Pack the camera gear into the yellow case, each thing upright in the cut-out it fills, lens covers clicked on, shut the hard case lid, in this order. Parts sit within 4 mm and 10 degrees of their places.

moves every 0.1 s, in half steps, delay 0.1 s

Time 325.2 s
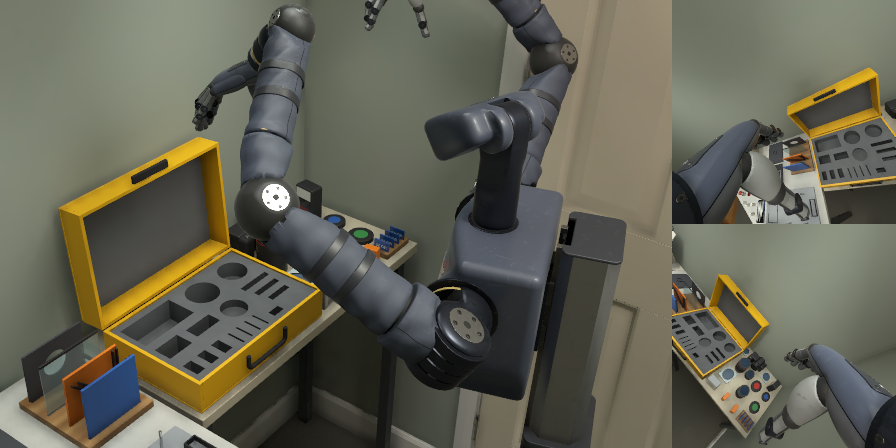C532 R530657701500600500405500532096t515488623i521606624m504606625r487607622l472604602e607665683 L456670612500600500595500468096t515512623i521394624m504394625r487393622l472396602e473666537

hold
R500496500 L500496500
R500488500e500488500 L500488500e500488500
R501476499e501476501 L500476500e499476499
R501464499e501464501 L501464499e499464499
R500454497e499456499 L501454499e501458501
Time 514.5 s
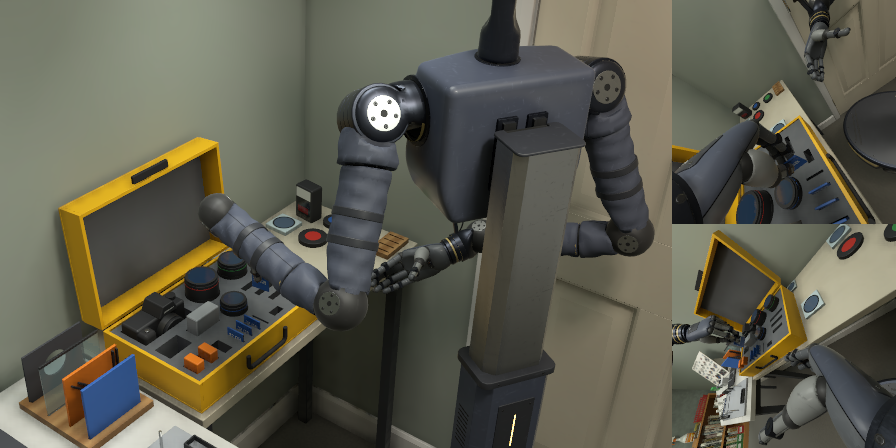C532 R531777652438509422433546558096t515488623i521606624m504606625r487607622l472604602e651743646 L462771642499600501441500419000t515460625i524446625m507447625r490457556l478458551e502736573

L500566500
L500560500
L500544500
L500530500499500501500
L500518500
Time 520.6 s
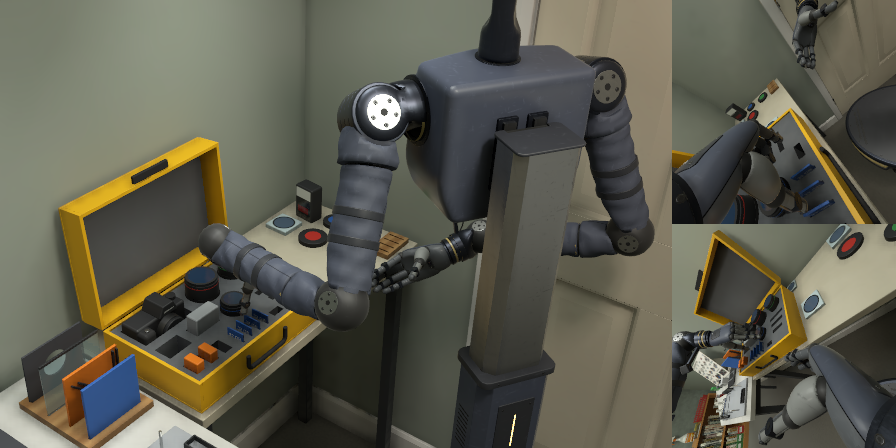C532 R532777652438509422433546558096t515488623i521606624m504606625r487607622l472604602e650743646 L463784645500600506437505422059t515504625i515404627m506456574r490460566l479461560e501735572

L521492606485498484500t500504499m500500501r500500501e451534585
L521496609486498486500e457528590
L522500608487498487500e464522595
L522502608489498489500e470520597
L523508606489498489500e477516599
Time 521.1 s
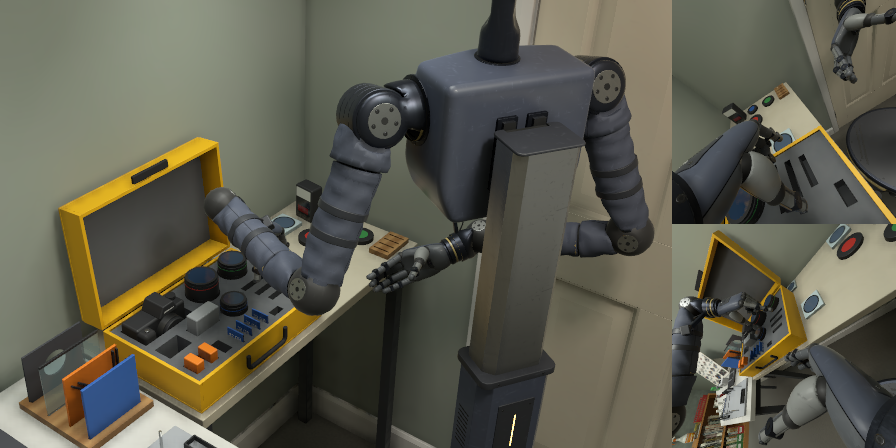C532 R531777652438509422433546558096t515488623i521606624m504606625r487607622l472604602e651743646 L468782671513599493439502420063t515506625i515400626m506457574r490460566l479461560e489742594

L521512606490498490500e482510602
L521522603492498491500
L521536598492498491500
L517560579493498493500
L511578557497498494500
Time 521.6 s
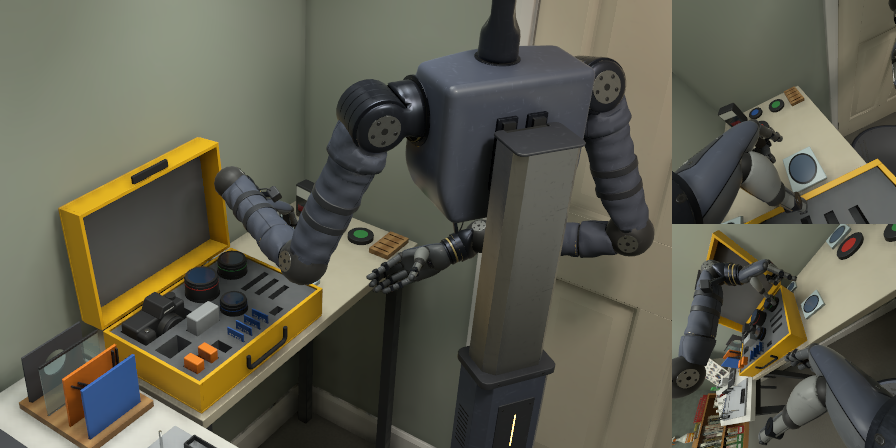C532 R531777652438509422433546558096t515488623i521606624m504606625r487607622l472604602e651743646 L474787699523596483441500419063t515506624i515400626m506456574r490460566l479461560e485744621

L507580533500500497500
L503568514500500500500
L500550503
L500532500
L501516499
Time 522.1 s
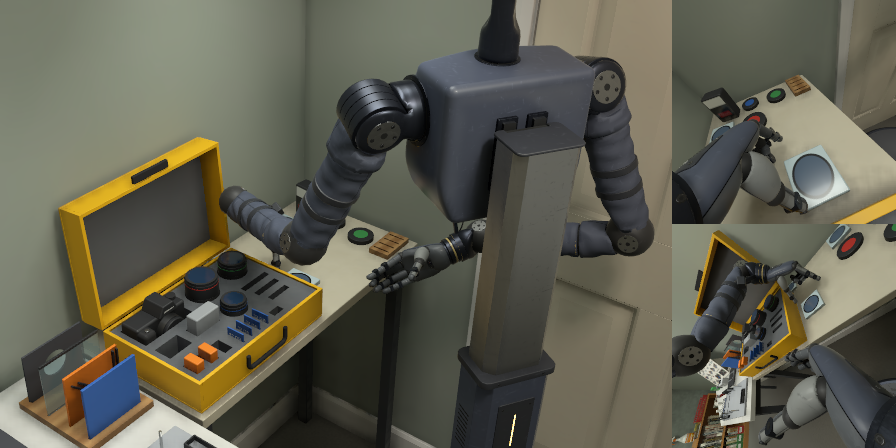C532 R531777652438509422433546558096t515488623i521606624m504606625r487607622l472604602e651743646 L476805707526595480441499419063t515506624i515400626m506456574r490460566l479461560e485743633

hold
hold
hold
L494504494
L490510487500502500500
